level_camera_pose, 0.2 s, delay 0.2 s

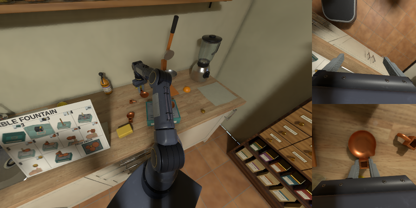R -126 610 703, 1 100 0, -77 0 -64, 25. L -573 425 -154, 0 100 0, -59 0 -81, 110. Base. Head -54 48. Camera 639, 0 74 67, 100 0 0
R469652426501600500423500436025 L357606211500600500441500419110 B500500500 E500500

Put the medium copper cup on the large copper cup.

R469649425501600500423500436000
